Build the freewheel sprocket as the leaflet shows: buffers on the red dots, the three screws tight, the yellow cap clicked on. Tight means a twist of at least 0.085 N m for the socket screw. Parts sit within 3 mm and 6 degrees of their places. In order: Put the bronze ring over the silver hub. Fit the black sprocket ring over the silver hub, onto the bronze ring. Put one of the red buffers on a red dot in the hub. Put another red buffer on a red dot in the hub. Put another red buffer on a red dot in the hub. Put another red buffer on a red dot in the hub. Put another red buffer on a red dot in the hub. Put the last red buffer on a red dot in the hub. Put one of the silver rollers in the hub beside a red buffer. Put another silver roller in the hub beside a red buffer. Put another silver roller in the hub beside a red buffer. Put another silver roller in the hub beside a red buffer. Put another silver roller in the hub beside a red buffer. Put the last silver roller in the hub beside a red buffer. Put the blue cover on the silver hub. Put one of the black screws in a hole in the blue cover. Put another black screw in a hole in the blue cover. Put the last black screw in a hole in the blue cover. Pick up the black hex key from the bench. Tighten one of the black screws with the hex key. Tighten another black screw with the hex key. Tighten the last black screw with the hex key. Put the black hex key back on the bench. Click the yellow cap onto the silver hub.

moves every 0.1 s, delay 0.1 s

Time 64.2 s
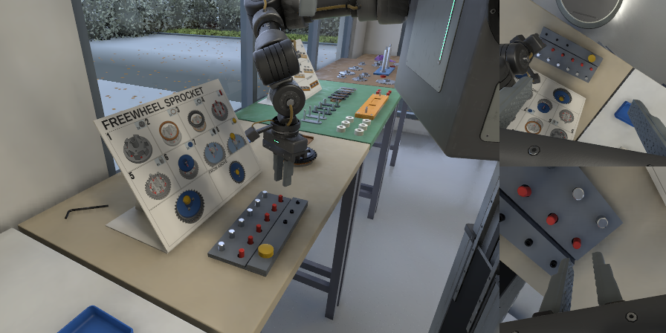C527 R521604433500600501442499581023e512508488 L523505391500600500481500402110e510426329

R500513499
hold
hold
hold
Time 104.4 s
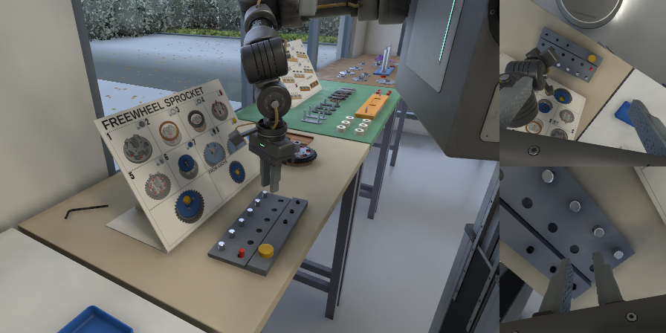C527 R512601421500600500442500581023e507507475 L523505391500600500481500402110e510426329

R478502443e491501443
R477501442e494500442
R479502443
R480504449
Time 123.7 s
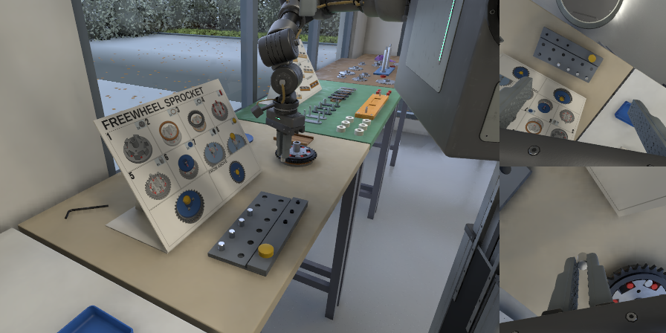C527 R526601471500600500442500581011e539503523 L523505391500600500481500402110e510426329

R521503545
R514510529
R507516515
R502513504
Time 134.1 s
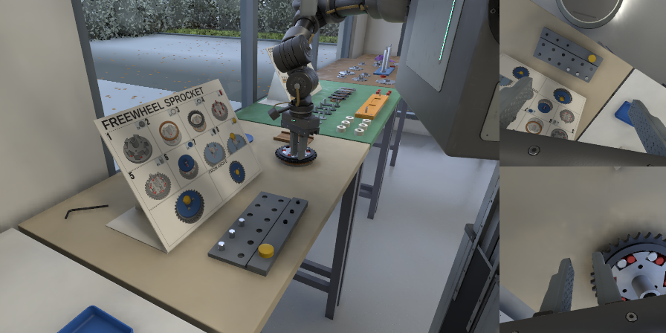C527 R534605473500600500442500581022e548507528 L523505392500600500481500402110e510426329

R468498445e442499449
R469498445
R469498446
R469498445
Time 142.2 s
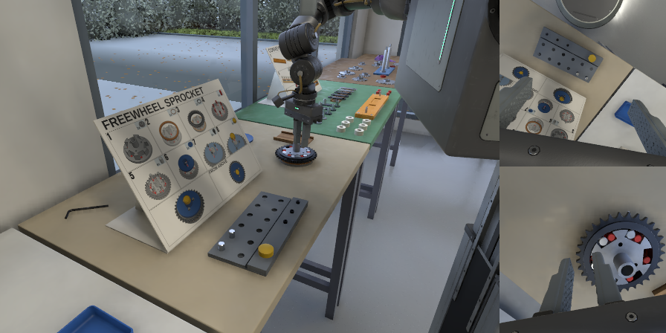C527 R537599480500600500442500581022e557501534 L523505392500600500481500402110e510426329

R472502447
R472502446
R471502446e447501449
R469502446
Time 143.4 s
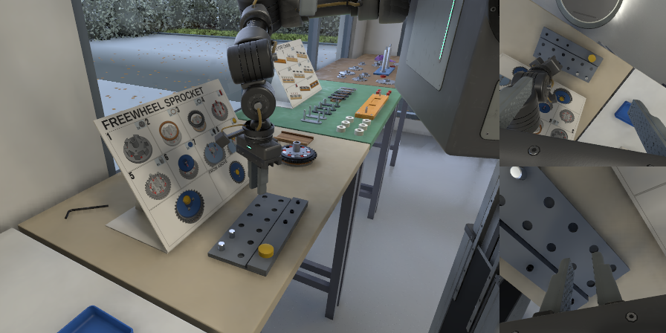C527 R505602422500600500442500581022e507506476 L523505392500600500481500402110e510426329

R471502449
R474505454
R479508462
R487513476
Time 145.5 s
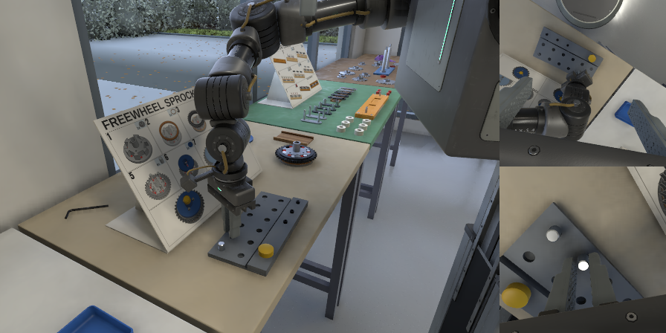C527 R491613396500600500442500581012e504515448 L523505392500600500481500402110e510426329

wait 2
R501498500
R501489501
R502478504e497482507
R507473516
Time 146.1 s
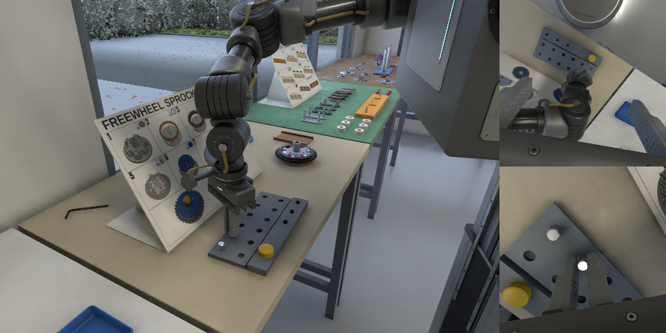C527 R491612396500600500442500581011e504515448 L523505391500600500481500402110e510426329

R514476530
R520484543
R523491551
R525495555e510492553
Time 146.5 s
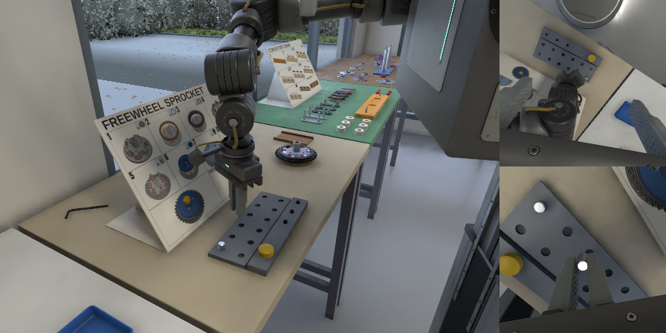C527 R495603405499600500442500581011e503508459 L523505391500600500481500402110e510426329

R526496556
R526495554
R526496554
R525495554
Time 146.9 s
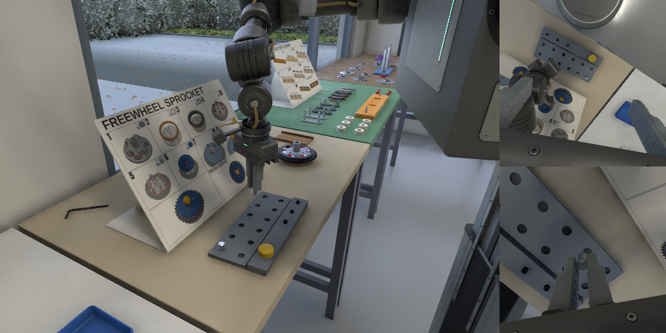C527 R504601423499600500442500581011e508505480 L523505392500600500481500402110e510426329

R525496555
R525495555e532491553
R526496554e536492551
R525495553e540490551
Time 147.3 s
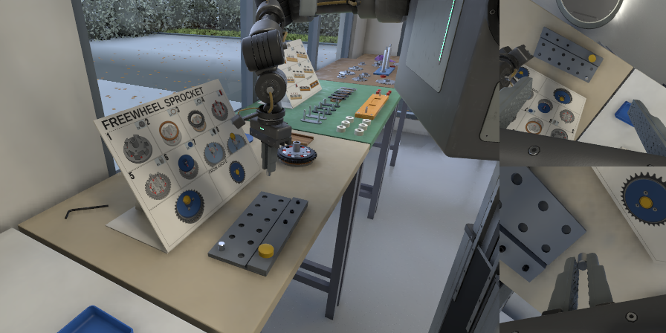C527 R514599447500600500442500581011e519504501 L523505392500600500481500402110e510426329

R526496554
R525495554
R526495555
R525496554
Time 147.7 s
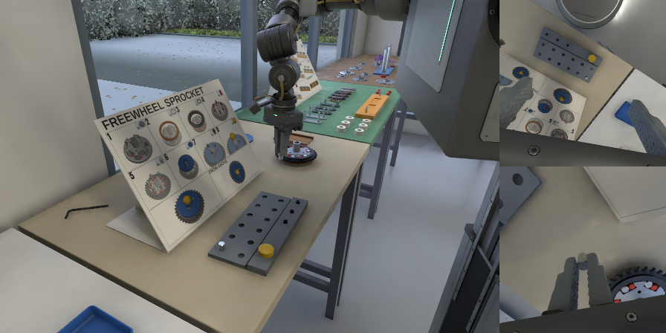C527 R524598468500600500442500581011e536501520 L523505391500600500481500402110e510426329

R525496554
R525495554e565493531
R525495553
R524497550
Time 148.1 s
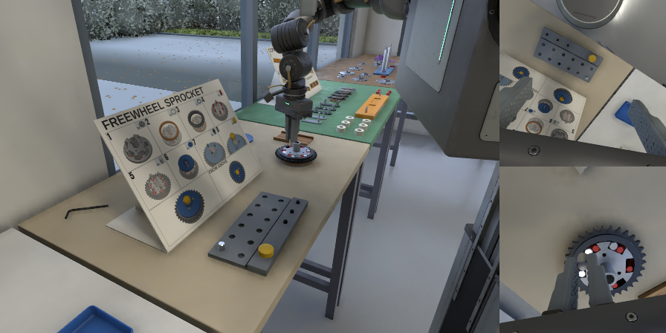C527 R532596486500600500442500581011e560499535 L523505392500600500481500402110e510426329

R521500545
R515511532
R508522519
R503527507
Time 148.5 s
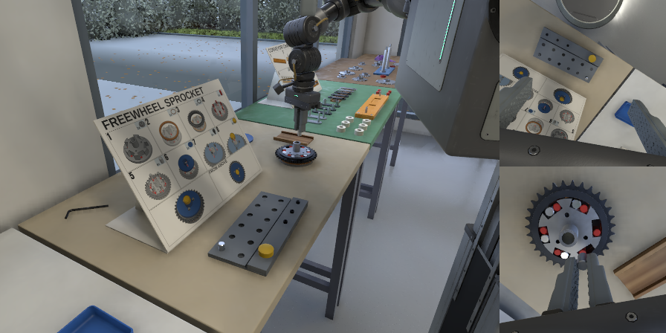C527 R540595504500600499442500581011e581499541 L524505392500600500481500402110e510426329

R500523502
R500514500
hold
hold
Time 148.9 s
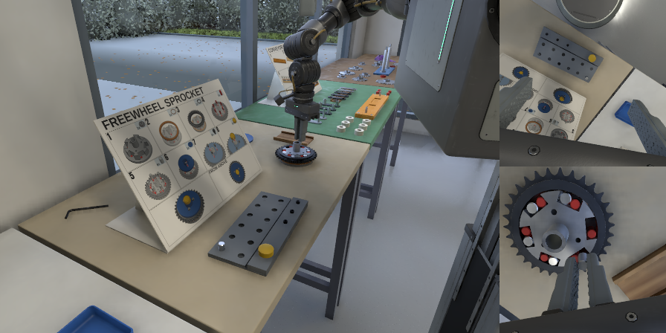C527 R542605507500600500442500581011e580502541 L523505392500600500481500402110e510426329

hold
hold
R498504499
R498509499
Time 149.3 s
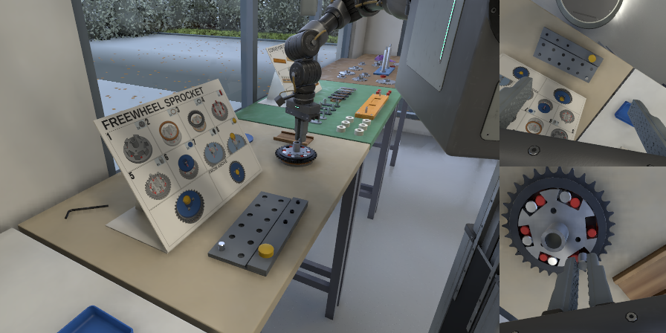C527 R542605508500600500442500581011e581503541 L524505392500600500481500402110e510426329

R499512499
R500512499
R500508499
hold
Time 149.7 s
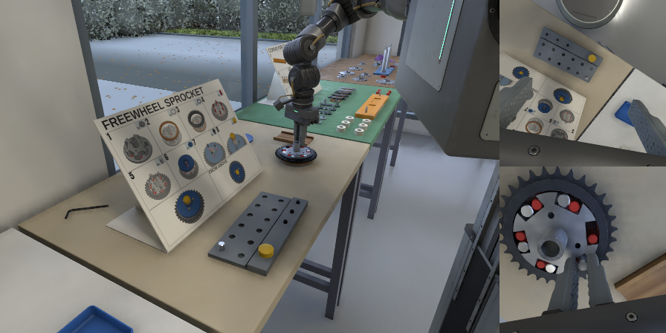C527 R541609507500600500442500581011e579504541 L523505392500600500481500402110e510426329

hold
hold
R500499500500500500510
R500499500500500500506
hold
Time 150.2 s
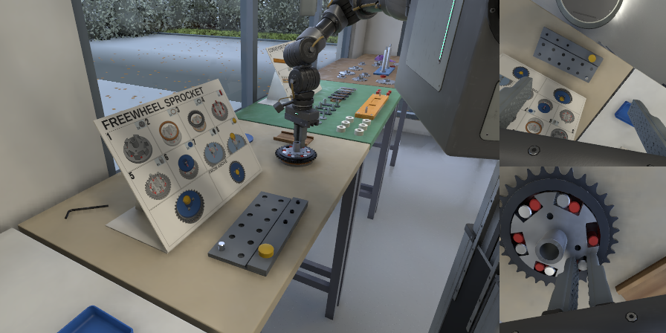C527 R541610507500600500442500581011e578505541 L523505392500600500481500402110e510426329

hold
R500494500
R500482500e504491501
R497472494e500485501
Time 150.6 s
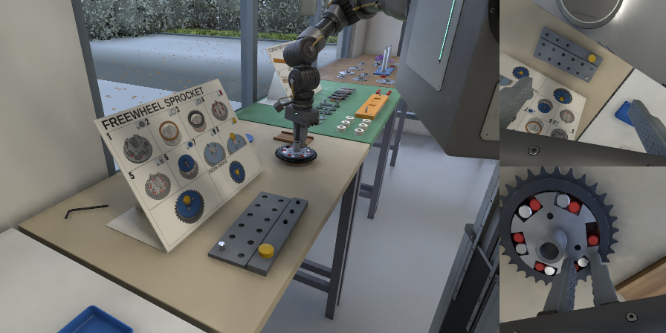C527 R541610507500600500442500581017e579505541 L523505392500600500481500402110e510426329

R492469483
R486476468500500500505
R479488455
R475498447
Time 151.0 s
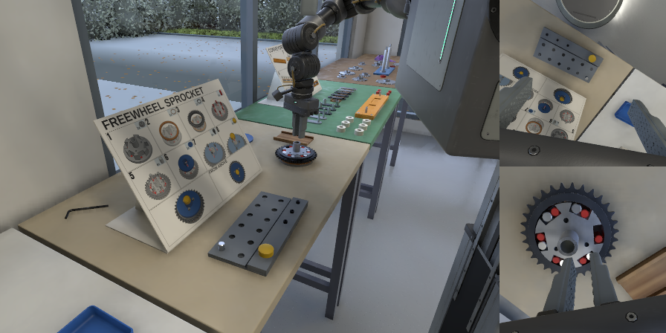C527 R539599502499600500442500581017e575500540 L524505392500600500481500402110e510426329

R473503443
R474503443e430503465
R474502443
R474501443
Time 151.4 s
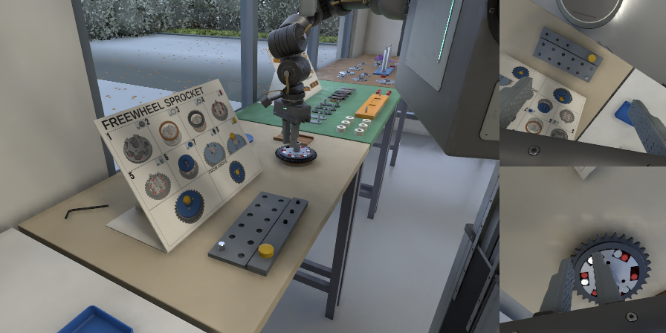C527 R529599481500600500442500581022e550501530 L523505392500600500481500402110e510426329

R474501442
R475502443
R474502443
R474502444e458503446
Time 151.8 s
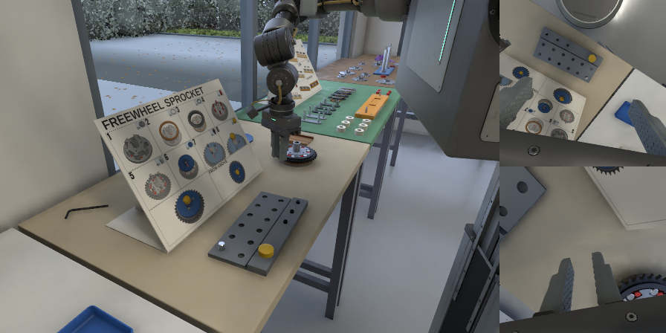C527 R520600459500600500442500582022e528503513 L524505392500600500481500402110e510426329

R474502443e462501444
R474502443
R474502443
R474501444
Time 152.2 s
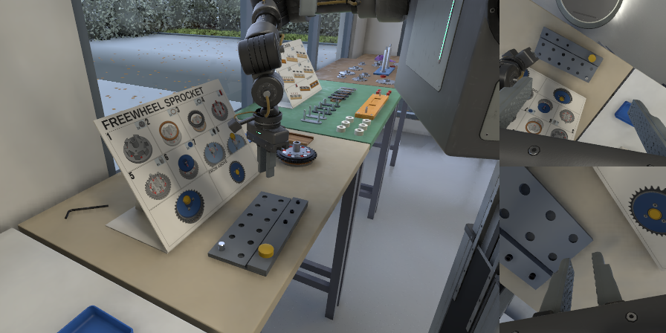C527 R510601438500600500442500582022e513504491 L523505392500600500481500402110e510426329

R475502444
R475502444
R474502443e487503443
R474501444e490501442
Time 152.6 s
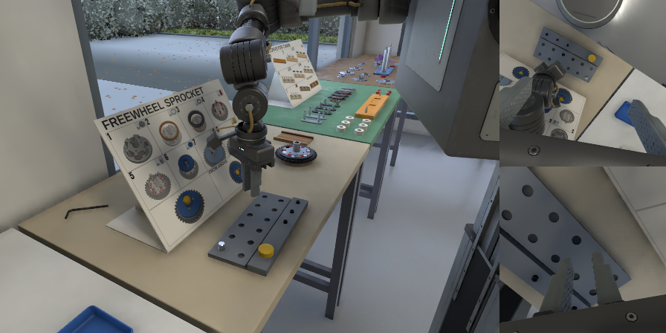C527 R500602416500600500442500582022e505507470 L523505392500600500481500402110e510426329

R474502443e493500440
R476503447
R478505453
R484510466
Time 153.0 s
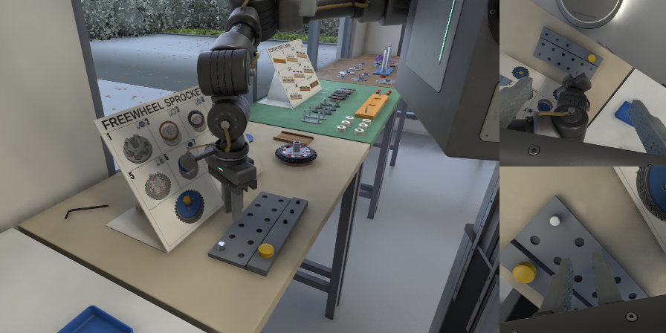C527 R492603397500600500442500581022e503507448 L523505391500600500481500402110e510427329

R491516481
R497516493
hold
R500503501
